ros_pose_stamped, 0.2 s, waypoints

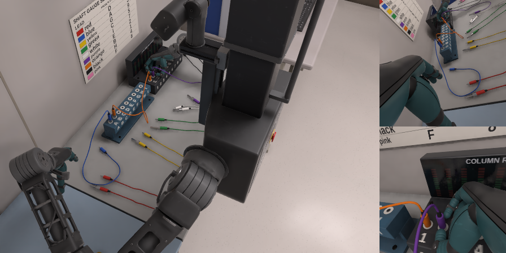R 538 -398 64, -2 66 -75, 100 1 -2, 13, tips 18 27 107, 17 66 108, 7 44 73, -10 40 68. L 445 287 225, 0 0 -100, -34 94 0, 96, tips 15 12 123, 21 -106 124, 4 -106 125, -13 -107 122. Base. Camera -126 666 1148, 26 -60 -76, -90 -43 3
right_pose: {position: {x: 0.5377, y: -0.3981, z: 0.0641}, orientation: {x: -0.661, y: -0.662, z: -0.243, w: 0.257}}
right_gripper: {position: 0.0126}
right_thumb: {thumb_x: 0.0176, thumb_y: 0.0272, thumb_z: 0.1067}
right_index: {index_x: 0.0174, index_y: 0.0658, index_z: 0.1078}
right_middle: {middle_x: 0.0066, middle_y: 0.0437, middle_z: 0.0729}
right_ring: {ring_x: -0.0099, ring_y: 0.0403, ring_z: 0.0681}
left_pose: {position: {x: 0.4445, y: 0.2867, z: 0.2255}, orientation: {x: -0.175, y: 0.985, z: 0.001, w: 0.000}}
left_gripper: {position: 0.0960}
left_thumb: {thumb_x: 0.0150, thumb_y: 0.0120, thumb_z: 0.1231}
left_index: {index_x: 0.0211, index_y: -0.1057, index_z: 0.1242}
left_middle: {middle_x: 0.0040, middle_y: -0.1062, middle_z: 0.1253}
left_ring: {ring_x: -0.0125, ring_y: -0.1069, ring_z: 0.1215}
base: {forward: 0.0000, left: 0.0000, turn_left: 0.000}

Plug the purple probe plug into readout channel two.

right_pose: {position: {x: 0.5363, y: -0.3976, z: 0.0677}, orientation: {x: -0.659, y: -0.661, z: -0.245, w: 0.262}}
right_gripper: {position: 0.0118}
right_thumb: {thumb_x: 0.0176, thumb_y: 0.0277, thumb_z: 0.1067}
right_index: {index_x: 0.0173, index_y: 0.0658, index_z: 0.1077}
right_middle: {middle_x: 0.0066, middle_y: 0.0437, middle_z: 0.0743}
right_ring: {ring_x: -0.0099, ring_y: 0.0409, ring_z: 0.0703}
left_pose: {position: {x: 0.4442, y: 0.2868, z: 0.2255}, orientation: {x: -0.175, y: 0.985, z: 0.001, w: 0.000}}
base: {forward: -0.0001, left: 0.0000, turn_left: 0.000}
